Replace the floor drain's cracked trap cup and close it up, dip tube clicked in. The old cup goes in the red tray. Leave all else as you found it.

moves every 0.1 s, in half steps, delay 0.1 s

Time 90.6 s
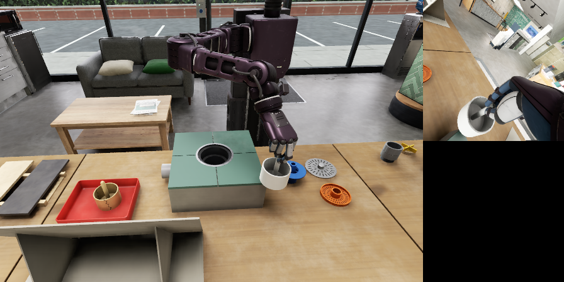C535 R538590362500600499545499411002t513531604i520543605m505548605r492536547l482535542e475544425

R448502554
R449502553
R450502555
R450502555
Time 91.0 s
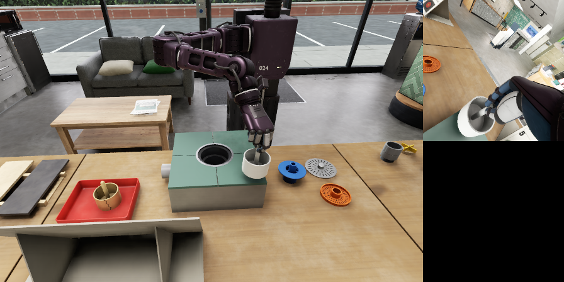C535 R528590373500600499545499411002t513531604i520543605m505548605r492536547l482535542e463545435

R450502555
R451500552
R451500552
R449500551
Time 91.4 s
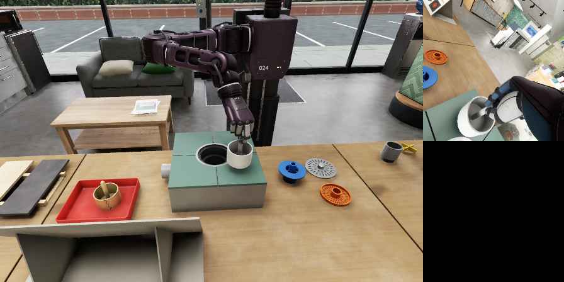C535 R517590383500600499545499411002t513531604i520543605m505548605r492536547l482535542e454546446

R451502551t501512495i498496498m500491495
R459506543t501514495i498495498m500490495
R468510535t501509497i499497499m500492496
R473512530
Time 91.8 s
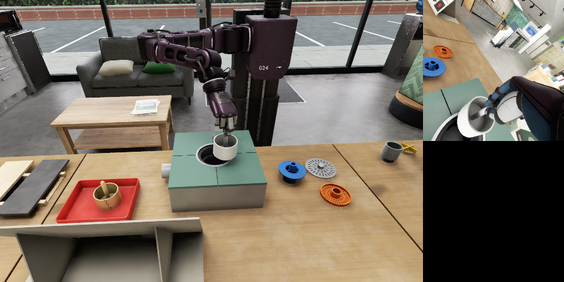C535 R508591392500600499545499411002t513531604i520543605m505548605r492536547l482535542e447547457

R474512529t501510497
R473512530
R474510527
R483508517
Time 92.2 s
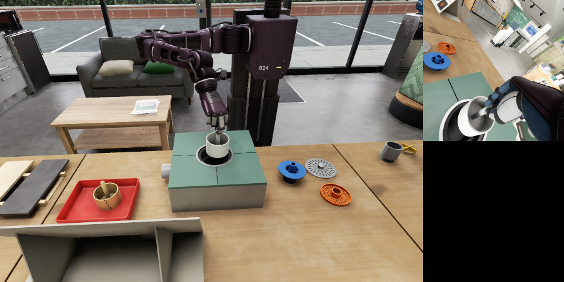C535 R502593397500600499545500411003t513531604i520543605m505548605r492536547l482535542e444548465

hold
hold
hold
hold
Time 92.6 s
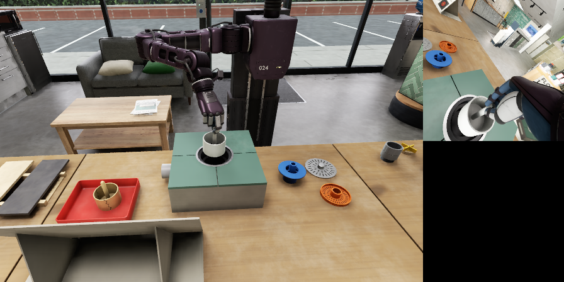C535 R501593398500600500545500411003t513531604i520543605m505548605r492536547l482535542e444549466

hold
R502500499
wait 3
R501512502499500498500
R501524502496500495500
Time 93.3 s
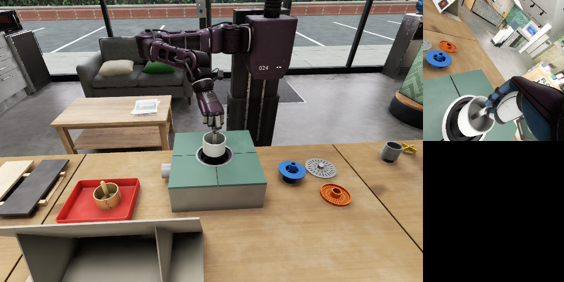C535 R501593398500600500545500411003t513531604i520543605m505548605r492536547l482535542e444548466

R499530503495500493500
R500530504496500495500
R501528504497500497500
R503526503
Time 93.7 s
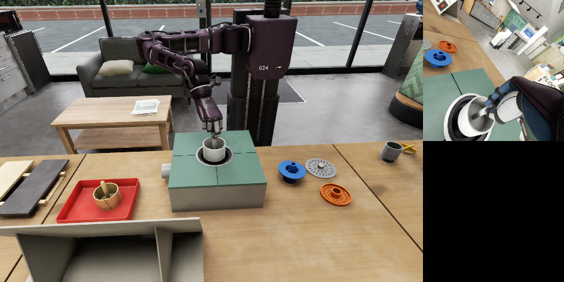C535 R501600398504600497545495411003t513531604i520543605m505548605r492536547l482535542e443550468

R504526500
R502526499
R502524499
R503522501
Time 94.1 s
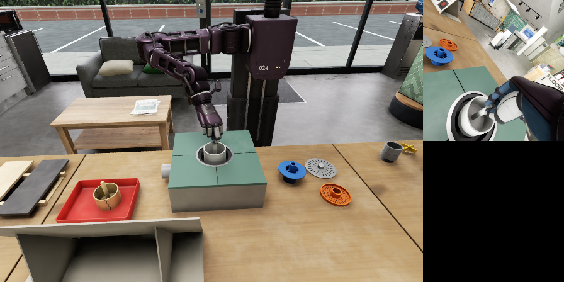C535 R501604398504600497545495411003t513531604i520543605m505548605r492536547l482535542e443551468

R503516501
hold
hold
hold
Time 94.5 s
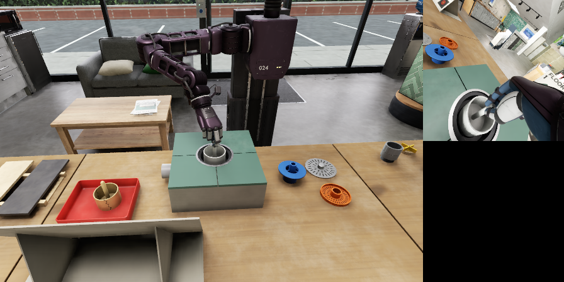C535 R501606398504600497545495411003t513531604i520543605m505548605r492536547l482535542e443551468

R501504502
R498508501
R498512501
R503512501
R504510500
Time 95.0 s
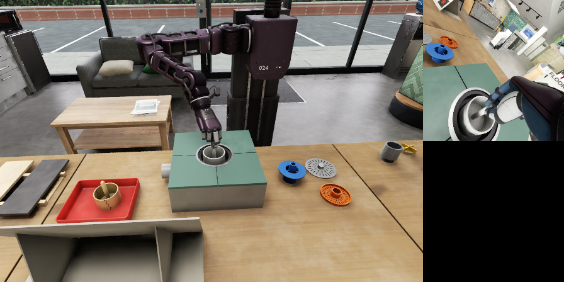C535 R500608398504600497545495411003t513531604i520543605m505548605r492536547l482535542e443552468

R504510500
R503510501
R503510501
R503510501
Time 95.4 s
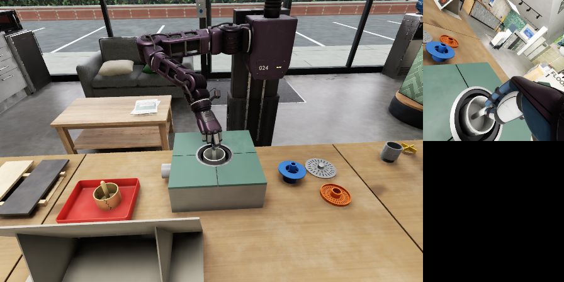C535 R501609398504600496545495411003t513531604i520543605m505548605r492536547l482535542e443552467

R503510501
hold
hold
hold
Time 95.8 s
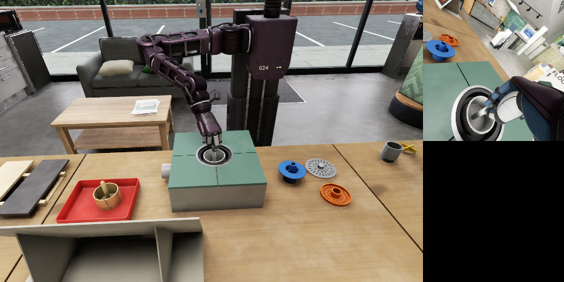C535 R501611398504600497545495411003t513531604i520543605m505548605r492536547l482535542e443552467

R503506501
R503512501
R503516501
R502516499
R502516499
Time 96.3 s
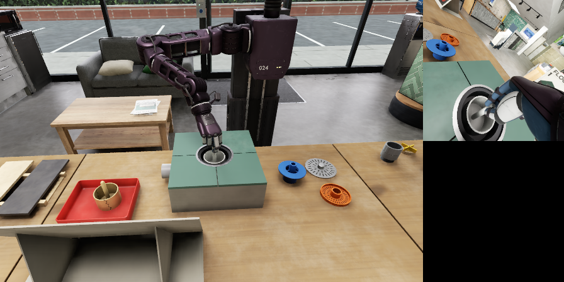C535 R501613398504600497545495411003t513531604i520543605m505548605r492536547l482535542e444553467

R503516501
R501516502
R501516502
R501518502
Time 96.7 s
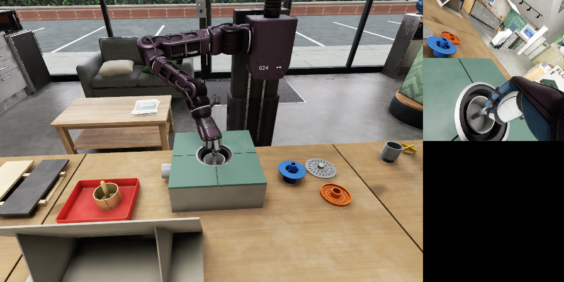C535 R500616398504600496545495411003t513531604i520543605m505548605r492536547l482535542e444554466

R503518501e500496496
R503516501
R502514499
R501514502
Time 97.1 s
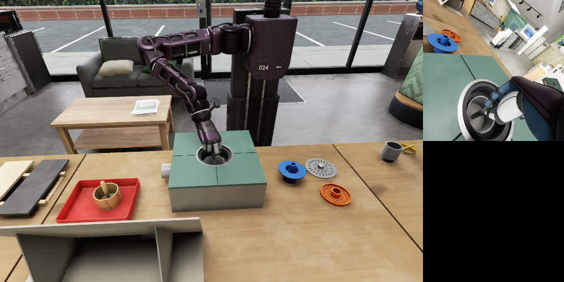C535 R500619398504600496545495411003t513531604i520543605m505548605r492536547l482535542e444553465

R503512501
R502508499
R502508499
R503508501
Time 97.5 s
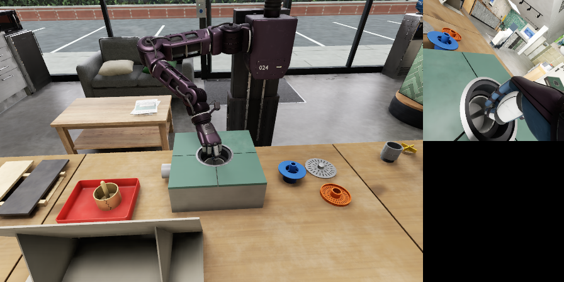C535 R500620398504600497545495411003t513531604i520543605m505548605r492536547l482535542e444554465

R503508501
hold
hold
hold
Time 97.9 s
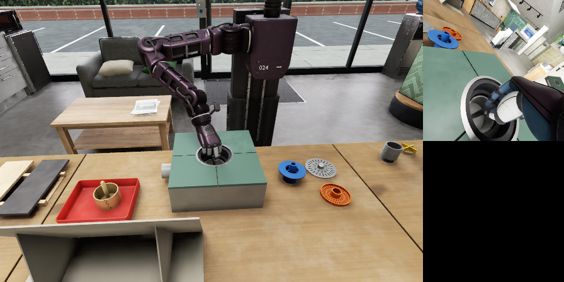C535 R500621398504600497545495411003t513531604i520543605m505548605r492536547l482535542e445554464

R504502500
R504504500
hold
R504504500
hold
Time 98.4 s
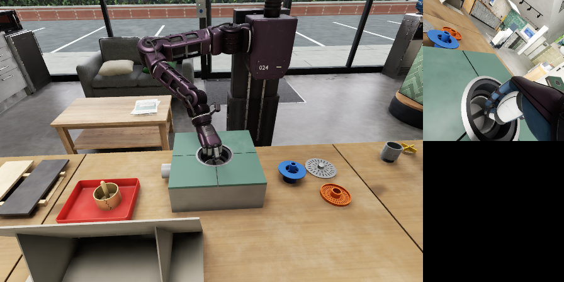C535 R501622398504600497545495411003t513531604i520543605m505548605r492536547l482535542e445554464

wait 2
Rt500505498i499499499m500496498
Rt501500500i500499500m500499500
Rt500498500i500502500m500502500
Rt500496500i500504500m500504500
Rt500490500i501516501m500511500r500499501l500500501
Rt500488500i500520500m500514500r500497503l500498504
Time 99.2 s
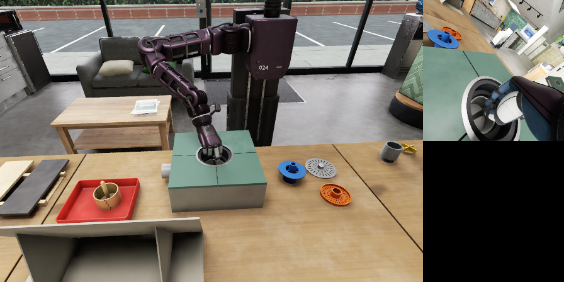C535 R501622398504600497545495411009t513527604i520546605m505551605r492536547l482535542e445555464

Rt500492500i500512500m500508500r500499504l500499503
Rt500497500m500502500r500499503l501498505
Ri499499500r500500506
Rl500500503
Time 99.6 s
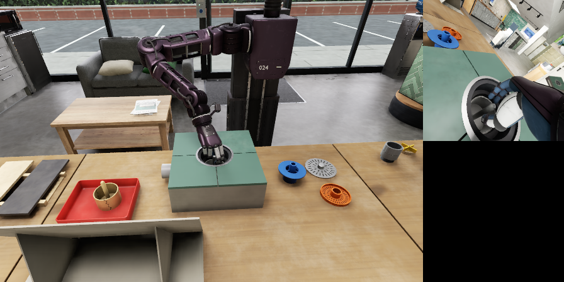C535 R501622398504600497545495411030t513518604i520561605m505561605r492534551l482533547e445555464

R503494501501500502500t500499500i500501500m500501500l500500501
R503480501i500501500l500500502
R503466503503500503500t500498500i500502500m500502500
R503462503503500503500m500502500
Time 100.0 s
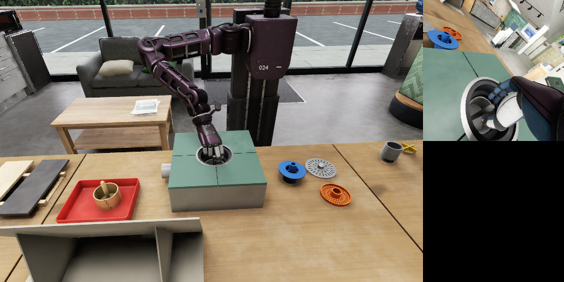C535 R501619398503600497545496411031t513518604i520562605m505561605r492534555l482533549e444553464

R503462501504500505500t500497500i500502500m500503500
R503464501
R503472501501500504500
R503484501501500502500
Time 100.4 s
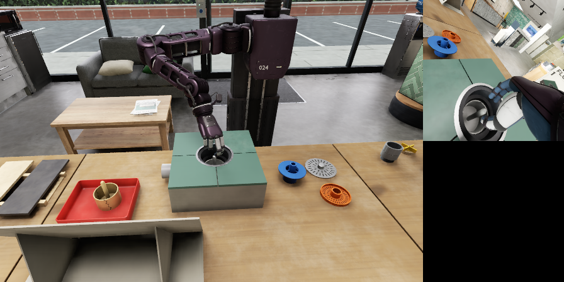C535 R501612398501600499545499411036t513515604i520564605m505564605r492534555l482533550e444552465

hold
hold
hold
R526494501500498500500i500501500
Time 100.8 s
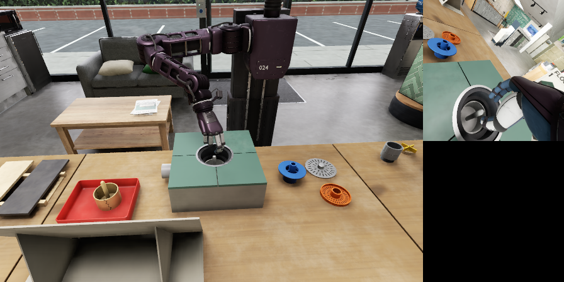C535 R501610398500600499545499411037t513515604i520564605m505564605r492534555l482533550e444552465

R550486503500494500500t500499500
R564482500500494500500
R565482497500494500500i500501500m500501500
R563480498500494500500t500499500e521490454
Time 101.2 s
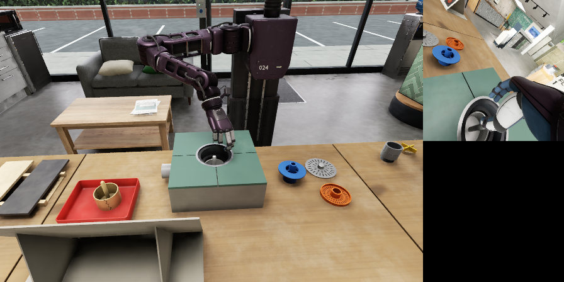C535 R510607398500600500548499412038t513514604i520565605m505564605r492534555l482533550e446552461

R566482499500492500500
R578492498500490500500
R595502496500486500500
R605508495500486500500
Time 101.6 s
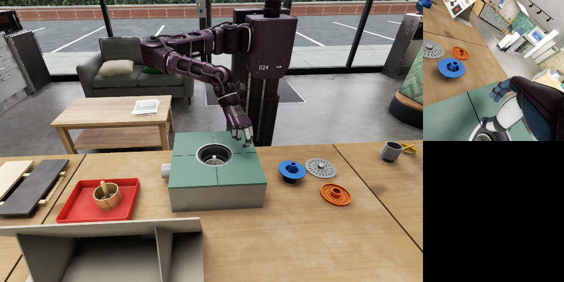C535 R526604398500600499554499416039t513513604i520565605m505565605r492534555l482533550e454551446

R606510497500486500500e561504424
R604508497500484500500e565502429
R604508497500484500500e570498431
R602508498500486500500
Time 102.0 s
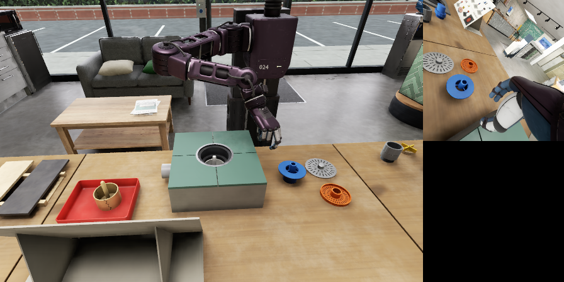C535 R547606397500600500563500422039t513513604i520565605m505565605r492534555l482533550e467552431

R600508499500486500500
R578516498499488498500
R553530499499490498500
R540538498497492499500
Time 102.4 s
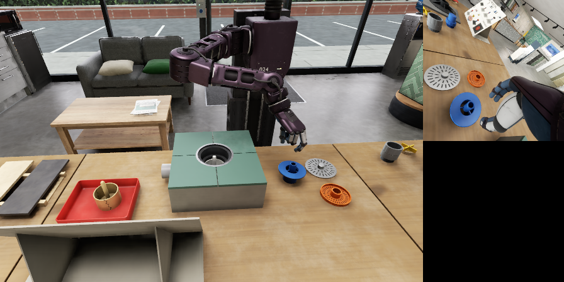C535 R562608396500600500569500427039t513513604i520565605m505565605r492534555l482533550e478554423

R535540496498492501500
R525542497
R511540500
R501540504
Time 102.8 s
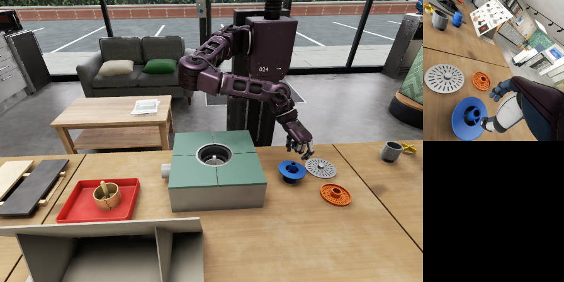C535 R568617395500600500572500430039t513513604i520565605m505565605r492534555l482533550e485560420

R500538504
R501526504
hold
hold
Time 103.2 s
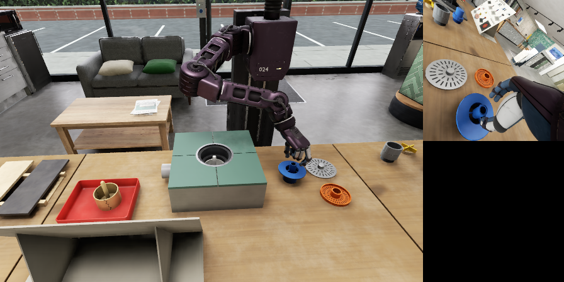C535 R567622396500600500572500430039t513513604i520565605m505565605r492534555l482533550e485564421

hold
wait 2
R501508502
R499514503t500501500i500499500
R499518503m500499500
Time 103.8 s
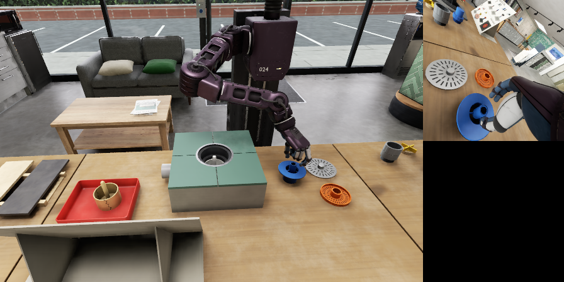C535 R567623396500600500572500430039t513513604i520565605m505565605r492534555l482533550e485564421

R501518502m500499500
R503516501t500505500i500497500m500497500r500500499l500500499
R503516501t500501500i500499500m501500500r500499500l501500500
R501518502t500505500i500497500m500498500l500500499
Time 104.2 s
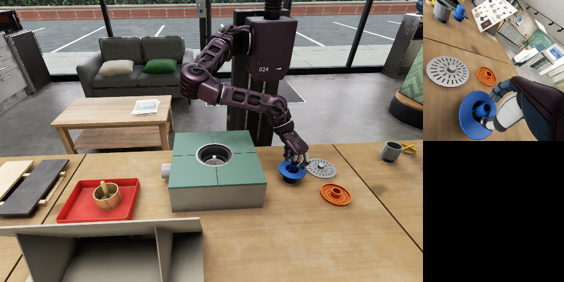C535 R567626396500600500572500430034t513516604i520563605m505563605r492534555l482533550e485566421

R501520502t500499500i500499500m500499500r500500501l500500501
R501518502t499500500
R503516503t500499500e501498502
R503512503
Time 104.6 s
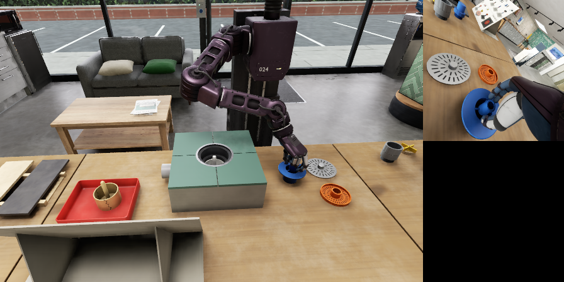C535 R567630396500600500572500430033t512516604i520562605m505563605r492534556l482533551e486568422

hold
Rl500500499
hold
hold
Rt500505500i500495500m500495500
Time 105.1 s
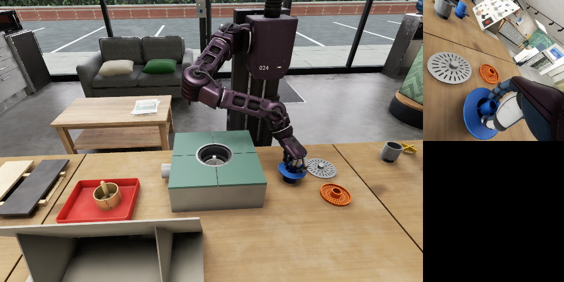C535 R567630396500600500572500430033t513517604i520562605m505563605r492534556l482533550e486568422

hold
Ri500494500m500495500
Rt500504500i500494500m500495500
Rt500504500i500494500m500495500
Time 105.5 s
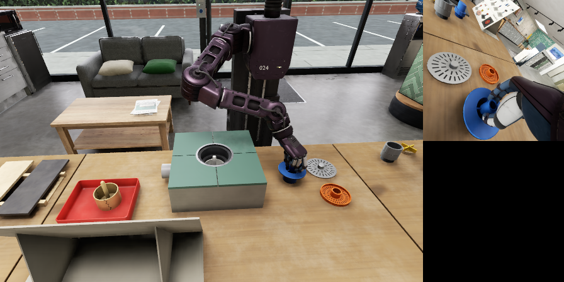C535 R567630396500600500572500430022t513522604i520555606m505557605r492534556l482533550e486568422

Ri500494500m500495500
Rt500499500i500499500m500495500
Rm500495500
Rm500495500
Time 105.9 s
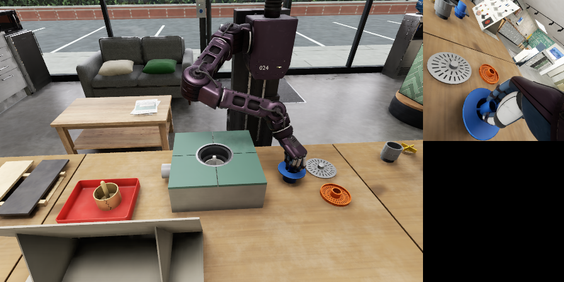C535 R567630396500600500572500430018t513521605i520553606m505551605r492534556l482533550e486568422

Rt500506499i499495499m500499499
Rt501513497i499492498m500497498r500500498l501500499
Ri499493498m500498498l501500498
Rt501513497i499493498m500496498r500500497
Rt502514496i499492497m500495498l501500498
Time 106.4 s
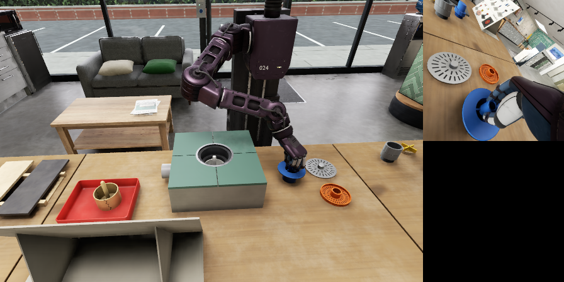C535 R567630396500600500572500430015t512523604i520551606m505550605r492534554l482533548e486568422

Rt502515496r500500498l501500498
Ri498491497r500500498
Rm499495498r500500498l500500498
R503500501r500500498l500500498
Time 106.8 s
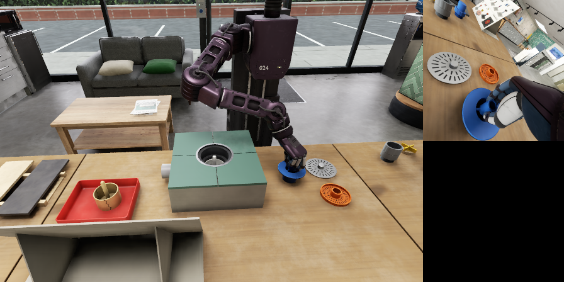C535 R567630396500600500572500430014t512524604i520552606m506550605r492534551l483533546e486568422

R503494501
R503486501r500500498l500501498
R501482502
R501482502
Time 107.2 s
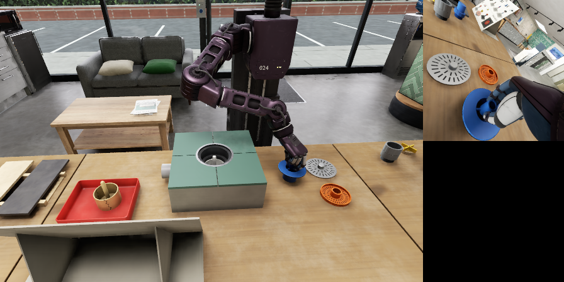C535 R567628396500600500572500430014t512524604i520552606m505549605r492534549l483533544e486567422

R503482501r499501499l500501499
R503482501
R503488501
hold
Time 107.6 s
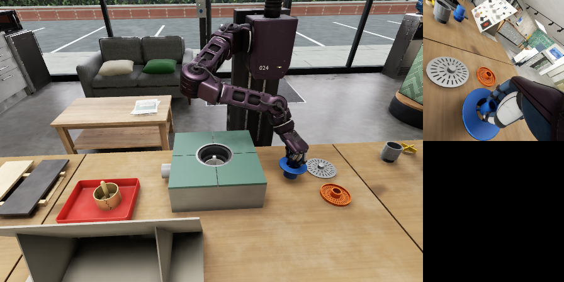C535 R567625396500600500572500430014t512524604i520552606m505549605r491534548l482535543e485565421

Rr500501499l500501500
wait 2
R501480502
R501458502
R501446502
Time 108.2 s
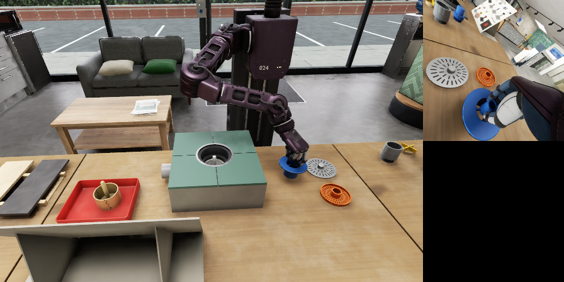C535 R567622396500600500572500430014t512524604i520552606m505549605r492535548l482535543e485562421

R501446504
R501446502
R501448502e495458498
R501450502e493456498
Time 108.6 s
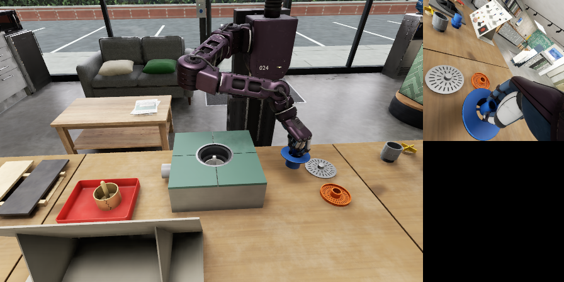C535 R567611396500600499572500430014t512524604i520552606m505549605r492535547l482535543e484556421

R499450503
R486452503500502500500
R472456504500506500500
R462460506500508500500
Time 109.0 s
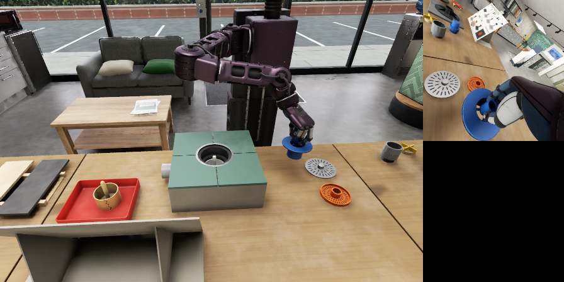C535 R565601396500600499571499430014t512524604i520552606m505549605r492535547l482535543e480549422

R457464505500508500500
R442476505500510500500
R429490503500510500500
R418500503500512500500e436494552
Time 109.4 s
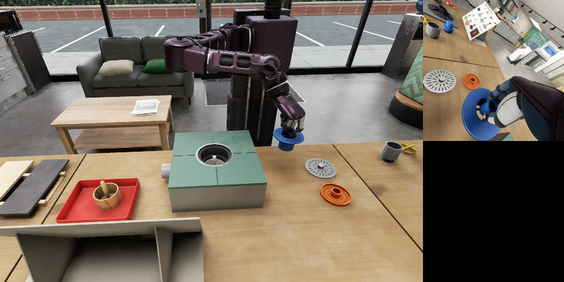C535 R556595397500600499567499426014t512524604i520552606m505549605r492535547l482535543e474547426

R416504504501512502500e438490556
R416504504501512502500
R416502504500510500500
R416500504500510500500
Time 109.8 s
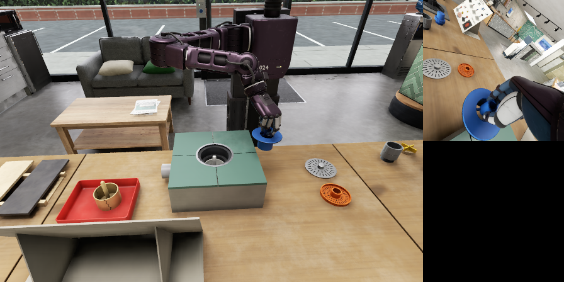C535 R537595397500600499560499420014t512524604i520552606m505549605r492535547l482535543e458547440

R414500504501512502500
R414500504501512502500
R416498504500512500500
R417500501500512500500
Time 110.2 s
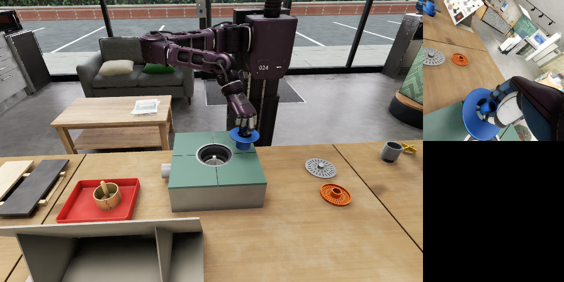C535 R520595397500600499554499416014t512524604i520552606m505549605r492535547l482535543e449548454

R420504502501512502500
R439510502501510502500
R458514503
R473516502500506500500
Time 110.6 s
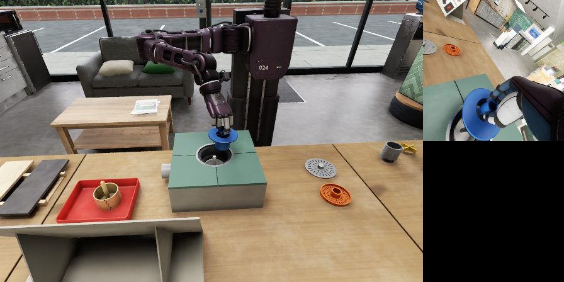C535 R505595398500600500547500412014t512524604i520552606m505549605r492535547l482535543e444549464

R477518500i499490497m500496499r500501499
R485522501500504500500
R494528502
R501530502
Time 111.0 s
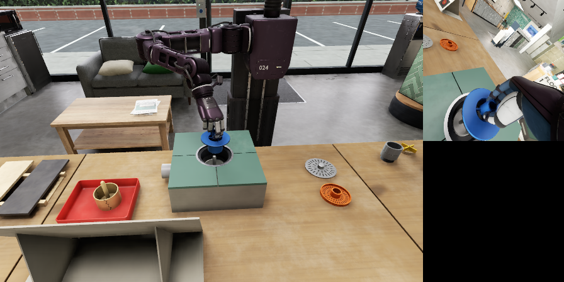C535 R501599398500600500545500411014t512524604i521552606m505550605r492536547l482536543e444549466

R503532501
R503530501
R503530501
R501532502t503514496i497489496m500496498
